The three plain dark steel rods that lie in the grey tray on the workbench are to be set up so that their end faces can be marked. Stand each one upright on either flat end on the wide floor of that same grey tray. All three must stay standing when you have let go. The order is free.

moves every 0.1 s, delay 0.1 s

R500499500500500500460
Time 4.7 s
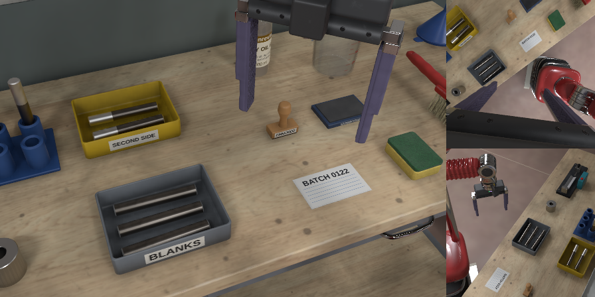C544 R522590357500600501592500460128

R498500500499498500460
R496502501499494501460
R492505502498489501500
R489507502497484502500
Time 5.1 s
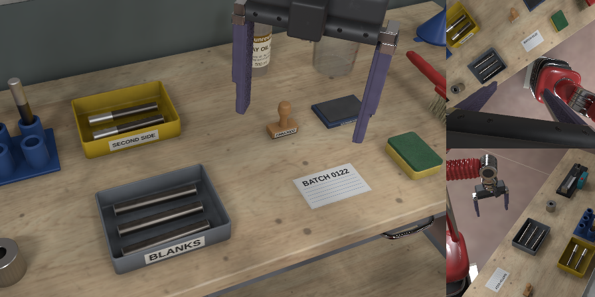C544 R521592358499600499595500468121

R487509502496482501460
R486509502496482501460
R486509503496482501460
R486508503496481502460
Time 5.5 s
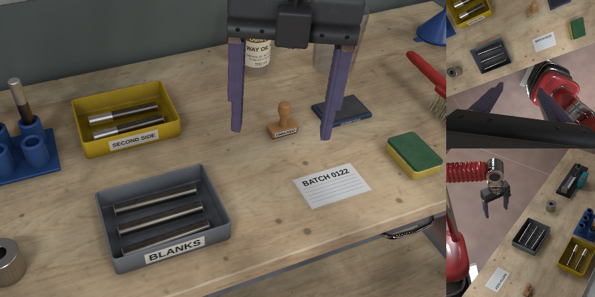C544 R515596359499600493600500494088

R487509503496481501460
R487509503496482500460
R486509502496482500460
R486509502496481500461
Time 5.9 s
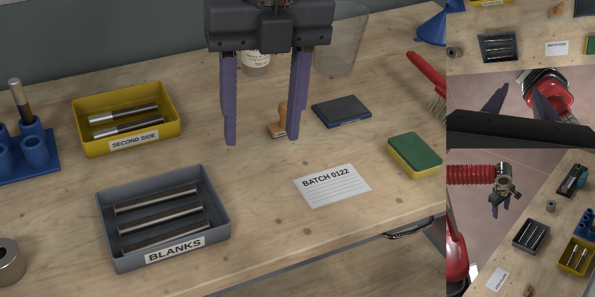C544 R509600360501599487598502521057

R487510502496481500500
R487510503496481499500
R487509503496482499500
R486509503496482499500
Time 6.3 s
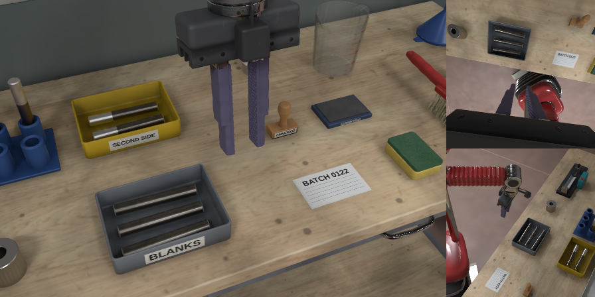C544 R504605361507598482589502546027

R487510502496482499500
R487510502496481498500
R487510503497481498500
R487511503497481498500
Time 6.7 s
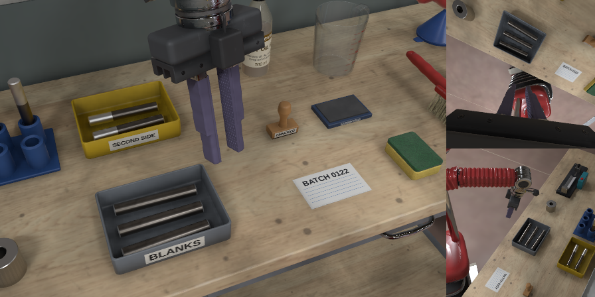C544 R498610362515597479573503568027

R487512503497482498500
R487512503497482497500
R487512502497481497500
R486513502498481497500
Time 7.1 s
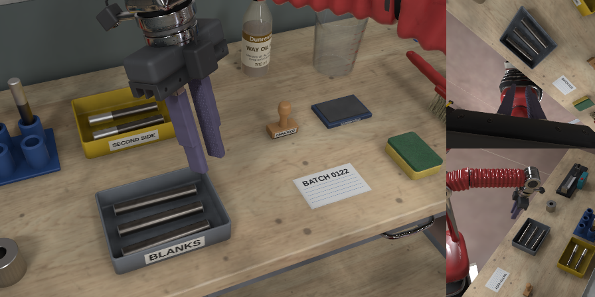C544 R493615363524595480552505585027

R487514503498482497500
R487516503498482496500
R487517503498481496500
R486518502499481496500
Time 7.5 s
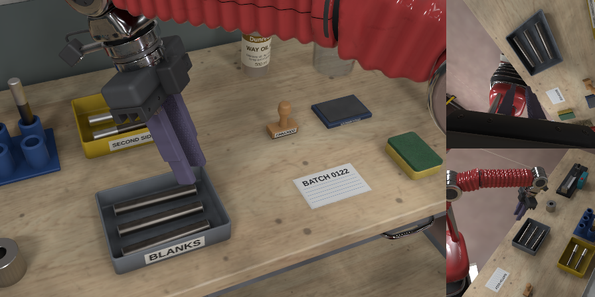C544 R487622364534593485528505596027

R487519503499482497500
R487521503499482497500
R487524503499481496500
R487525503500481496500
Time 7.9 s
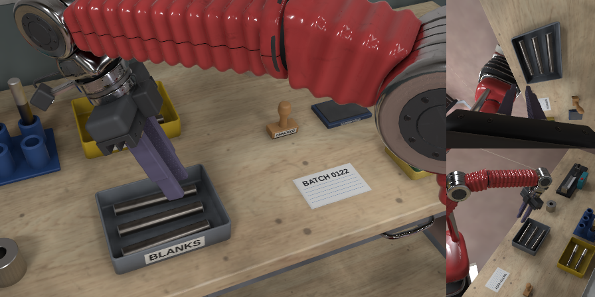C544 R482632365542591494501506600027

R487526503500481496500
R487526503500481496500
R487527503501482496500
R487526503501483497500
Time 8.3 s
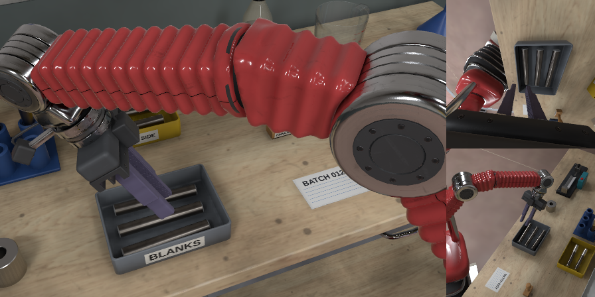C544 R476643366548588506475507597027

R490521502501486498500
R493514502501490499500
R497506501501495499500
R499502500500498500500
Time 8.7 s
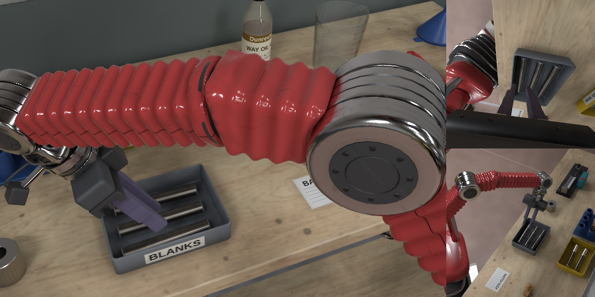C544 R473651367549586514460507592027

R500499500
hold
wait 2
R500498500
R500497500
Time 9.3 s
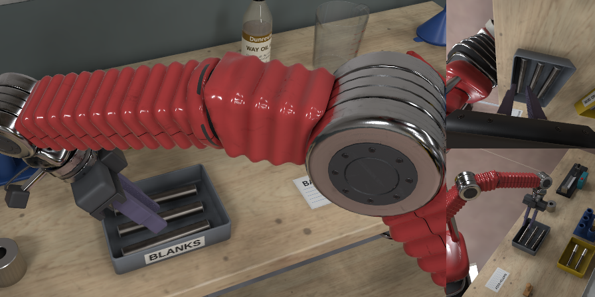C544 R473650367548586514460507591027

hold
hold
R500499500
R502504501
R504511501
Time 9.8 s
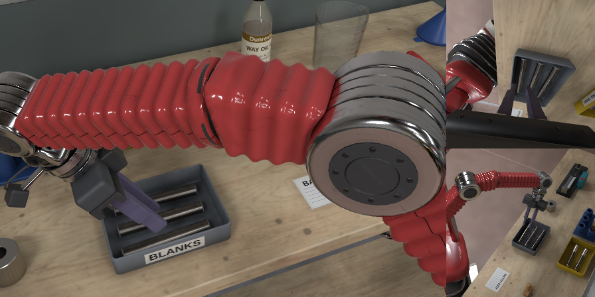C544 R473650367548586514460507591027

R505515501
R506517501
R506516501
R505515501
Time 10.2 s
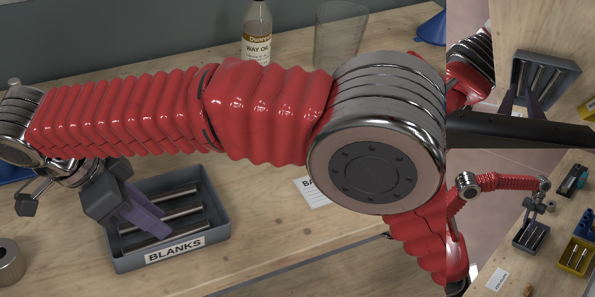C544 R475657368548586514460507592027

R504514500
R503512500500500500493
R502508500
R502505501
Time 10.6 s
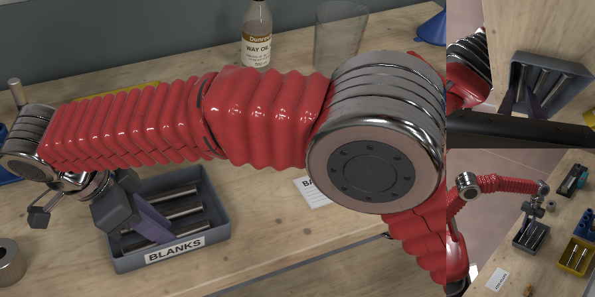C544 R477664368548586514460507591027

hold
hold
R500499499500500500490
R500499499500500500490
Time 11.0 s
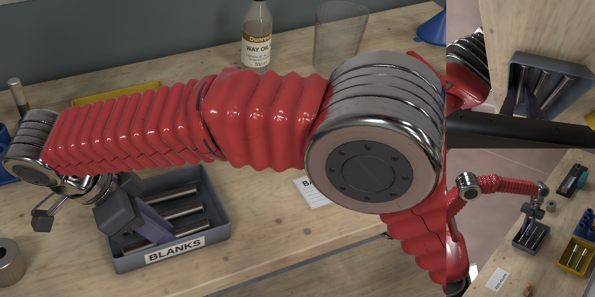C544 R477664368548586514460507591022

R500497499500500500490
R500491500
R500482500499500501500
R499475500497500506500
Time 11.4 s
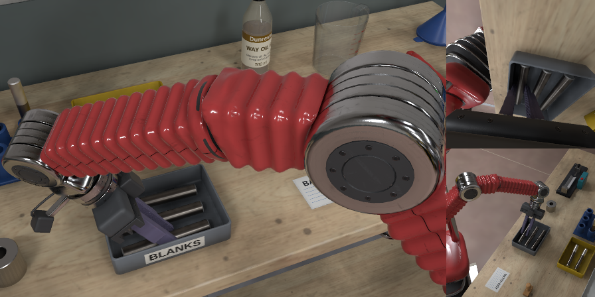C544 R477662368548587514460507591021

R497473499496501511500
R497477499495501512500
R498484500496501509500
R499491500498500505500
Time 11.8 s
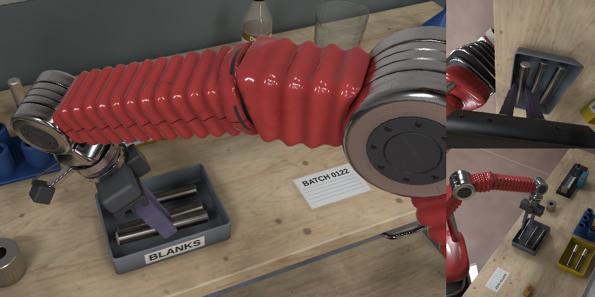C544 R476654368534594508460507591021

hold
R500497500
hold
R500496500499500501500
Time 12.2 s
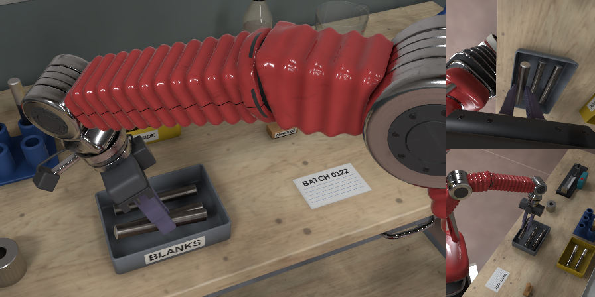C544 R476653368533594508460507591021

R500495500498501504500
R500493500496501509500
R500491500495501513500
R499490500493501516500
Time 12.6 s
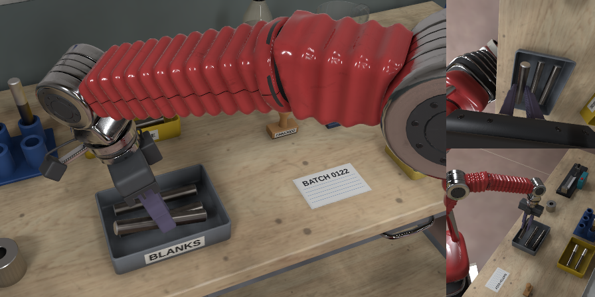C544 R476651368519598501460507591021

R500490500493502518500
R501490501493502518500
R501490500493501518500
R502491501493501518500
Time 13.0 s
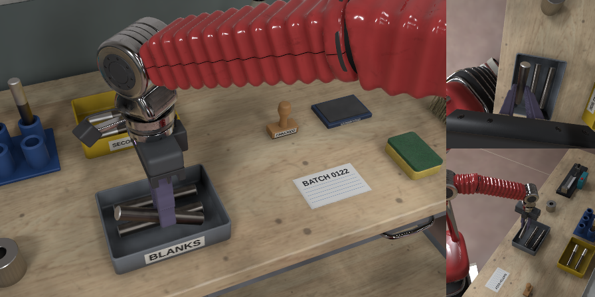C544 R476649368496600492460506592021

R503491501494501518500
R503492501494502518500
R504492501494502518500
R505493502494501518500
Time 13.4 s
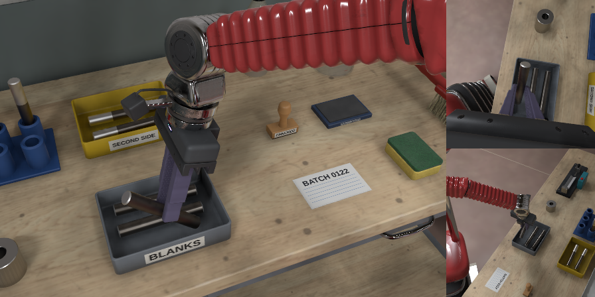C544 R478646368467593482461504592021

R505494501494501518500
R505494501493501518500
R506495502494501518500
R506496502494501518500
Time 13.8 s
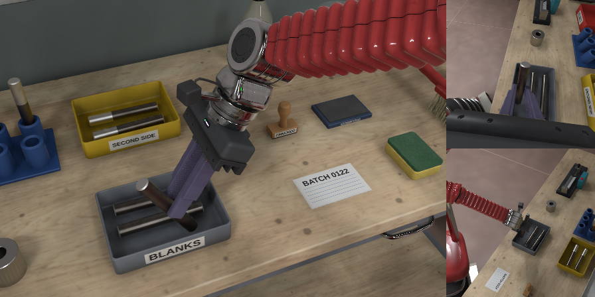C544 R480645369447581475461503592021

R506497501494501518500
R507497502494501518500
R507498502494501518500
R506499502494501517500
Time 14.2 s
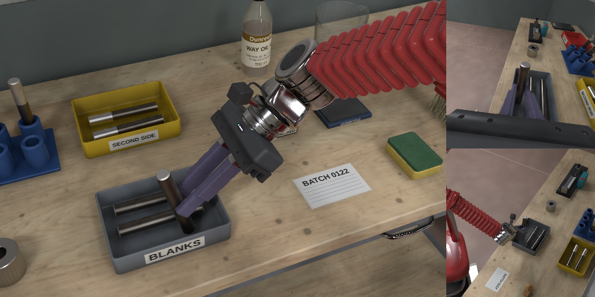C544 R482645369428562470462501593021

R505499501496501513500
R503498501497501508500
R502498500499500504500
R501498500
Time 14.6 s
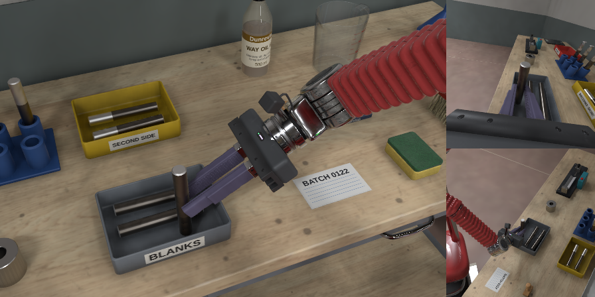C544 R484646370420551468463500593021

hold
hold
R500502499
R500507498
R500509498
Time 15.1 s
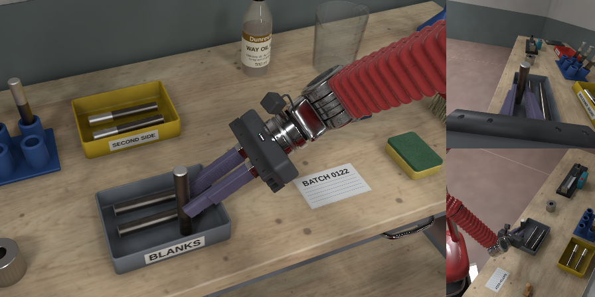C544 R484647370420551468463500593021

R500508498
R501506499
R501503500
hold
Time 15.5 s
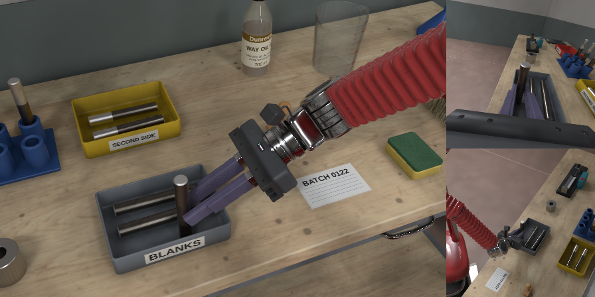C544 R484650369419550468463500593021

hold
R500503500500500499514
R500503500500500499512
hold
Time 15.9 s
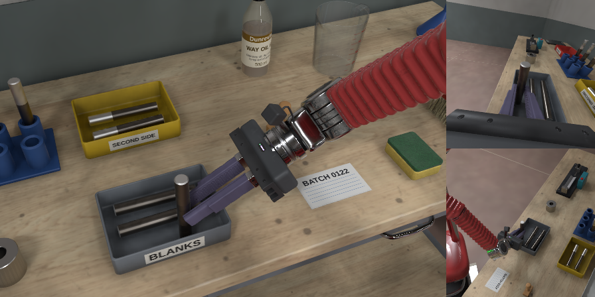C544 R484650369419549467463500593021

hold
hold
hold
R501498500
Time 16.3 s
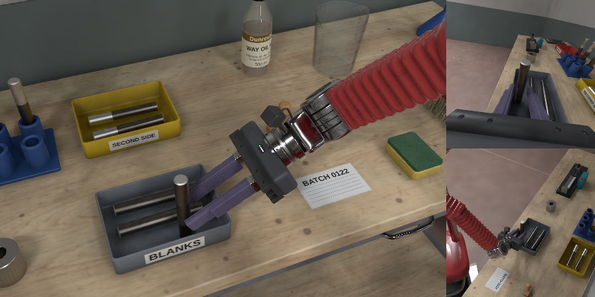C544 R484651369420550468463500593035

R506494502
R512490504501500499500
R517486507502500495500
R517485511504500490500
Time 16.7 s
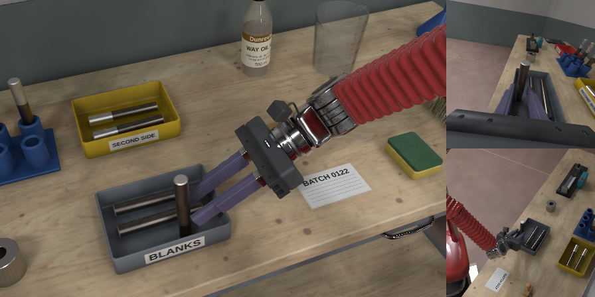C544 R488648371421552468463500593033

R509488516506500485500
R500493519506500482500
R494496521507500481500
R492498520507500482500
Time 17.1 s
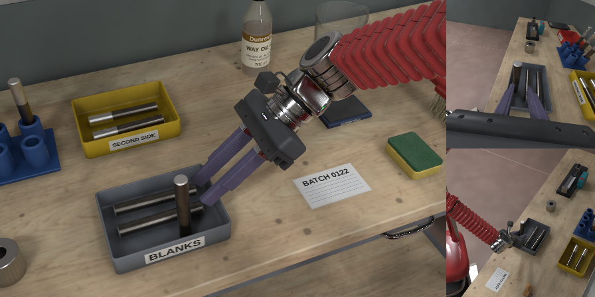C544 R489645380438574475463500593033

R490498515507500482500
R489498511507500482500
R488499506508500481500
R488500503508501481500
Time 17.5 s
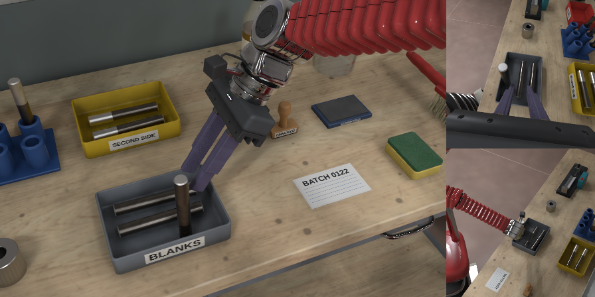C544 R485645384457588482463501593033

R487500500508501482500
R487500498507500482500
R487500496507500482500
R487501495507500482500
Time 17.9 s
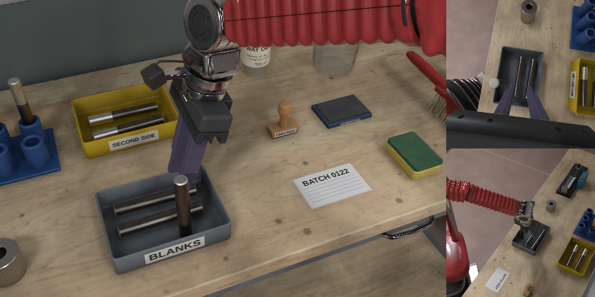C544 R479645383481598492463500593033

R487501495507500482500
R487502495507500481500
R488502494507500481500
R488503493507500482500
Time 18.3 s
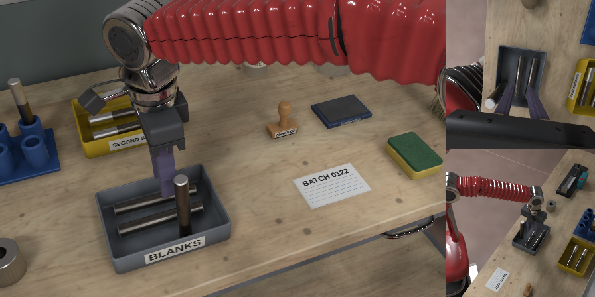C544 R473647380511599504463500593033

R490504493507500482500
R491506493507500482500
R494506494507500482500
R497506495507500482500
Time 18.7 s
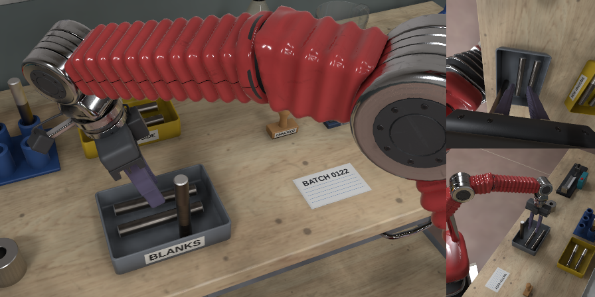C544 R470649378533594513463500593033

R499504497505500486500
R500502499504500490500
R501499500
hold
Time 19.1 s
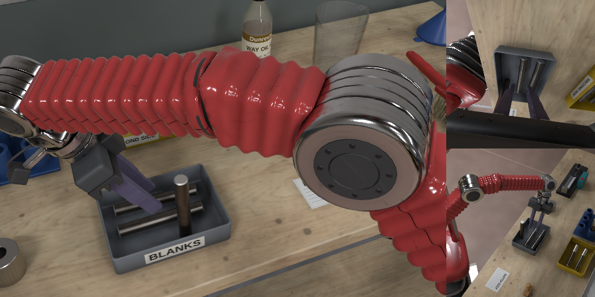C544 R470651377547587519463500593033

hold
hold
R502505501
R503511501
R504516501
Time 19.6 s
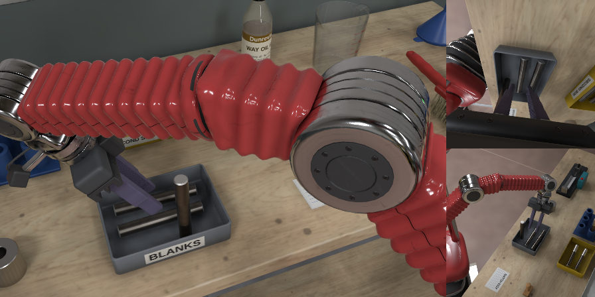C544 R471652377546587519463500593033

R505517501
R505517502
R504516502
R503514501
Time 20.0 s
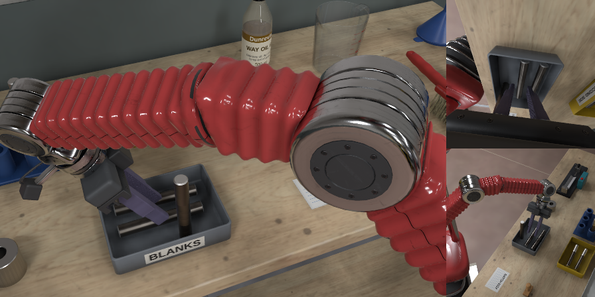C544 R473660378546587519463500593033

R503512501500499500487
R503508501
R502505501500500500500
hold
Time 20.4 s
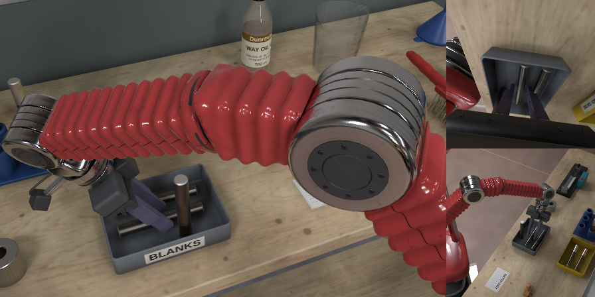C544 R474665379546587519463500593024

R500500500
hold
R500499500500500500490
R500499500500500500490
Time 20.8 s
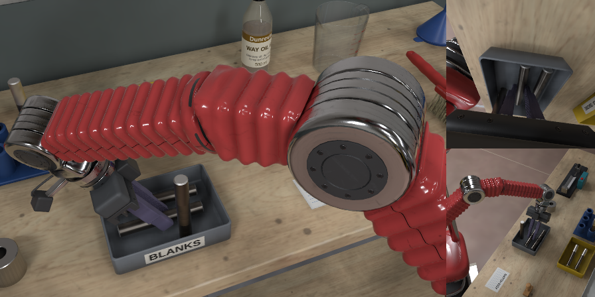C544 R474665379547587519463500593022

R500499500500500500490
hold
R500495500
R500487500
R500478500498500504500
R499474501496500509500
